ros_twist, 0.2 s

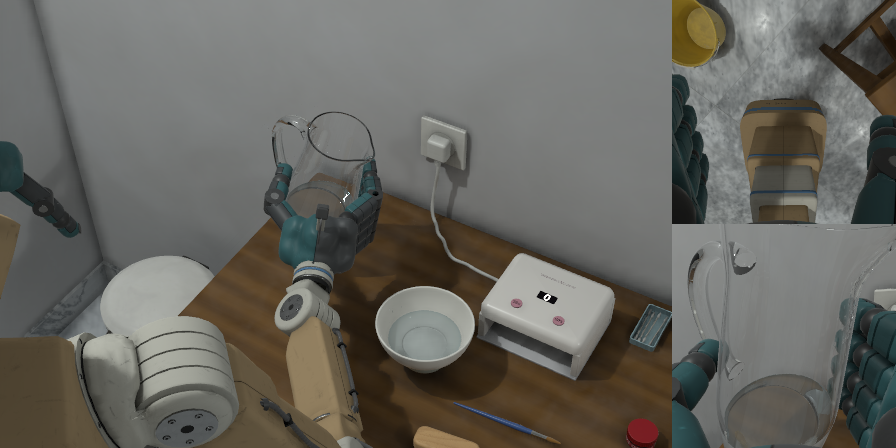R 657 -509 183, 94 -31 10, -30 -94 -16, 104, tips 0 -69 180, 43 61 183, 14 61 183, -14 61 183, -43 61 183. L 620 -9 228, -1 0 -100, 0 -100 0, 156, tips 0 97 180, 43 -93 183, 14 -93 183, -14 -93 183, -43 -93 183. Camera -649 -286 1388, 70 -13 -70, -22 -98 -4

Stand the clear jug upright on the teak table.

right_twist: {linear: {x: 0.072, y: -0.005, z: -0.022}, angular: {x: -0.30, y: 0.23, z: 0.03}}
right_gripper: {position: 0.089}
right_thumb: {thumb_x: 0.000, thumb_y: 0.000, thumb_z: 0.000}
right_index: {index_x: 0.000, index_y: 0.000, index_z: 0.000}
right_middle: {middle_x: 0.000, middle_y: 0.000, middle_z: 0.000}
right_ring: {ring_x: 0.000, ring_y: 0.000, ring_z: 0.000}
right_little: {little_x: 0.000, little_y: 0.000, little_z: 0.000}
left_twist: {linear: {x: 0.000, y: 0.000, z: 0.000}, angular: {x: 0.00, y: 0.00, z: 0.00}}
left_gripper: {position: 0.156}
left_thumb: {thumb_x: 0.000, thumb_y: 0.000, thumb_z: 0.000}
left_index: {index_x: 0.000, index_y: 0.000, index_z: 0.000}
left_middle: {middle_x: 0.000, middle_y: 0.000, middle_z: 0.000}
left_ring: {ring_x: 0.000, ring_y: 0.000, ring_z: 0.000}
left_little: {little_x: 0.000, little_y: 0.000, little_z: 0.000}
